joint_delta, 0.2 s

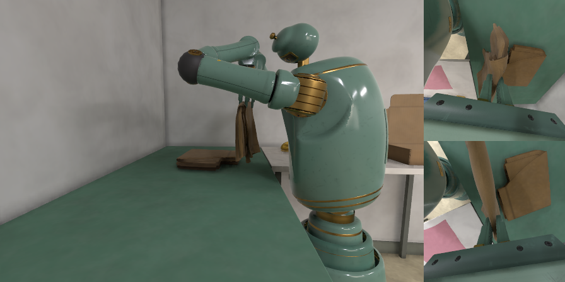R joints 128 48 -72 130 -107 128 -56, 369 -170 287, 12 5 -99, 98 13 12, 10. L joints 118 19 -63 125 145 -117 66, 349 4 287, 15 -28 -95, 98 13 12, 11. Torso joints 204. Base. Camera 70 935 259, 41 -90 -12, -91 -41 -1

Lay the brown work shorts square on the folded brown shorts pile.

R503542485507492503443498 L502464485484462516520497 B500500500
